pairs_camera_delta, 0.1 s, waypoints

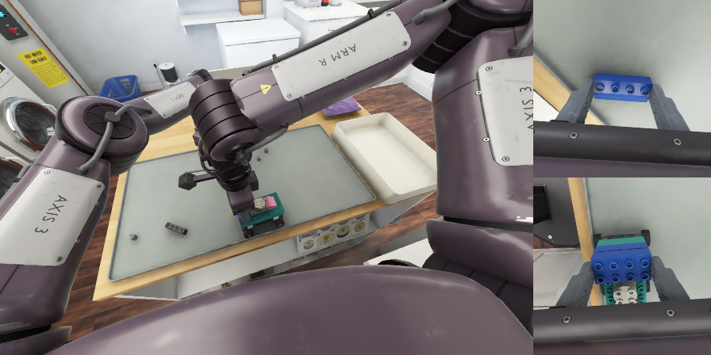R -65 73 458, -1 58 81, -34 -76 55, 62. L -203 -100 701, 0 59 81, -39 75 -54, 62. Base. Head -12 54. Camera 540, 0 -59 -81

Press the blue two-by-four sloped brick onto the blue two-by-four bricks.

R: position x=+1 y=+8 z=+11 rotation rx=-0.3 ry=+0.0 rz=-0.4 grip=-10 | L: position x=+0 y=+0 z=+1 rotation rx=+0.2 ry=+0.0 rz=-0.1 grip=-10 | base forward=+0 left=+0 turn_left=+0.0 | head pan=-0.7 tilt=+0.0
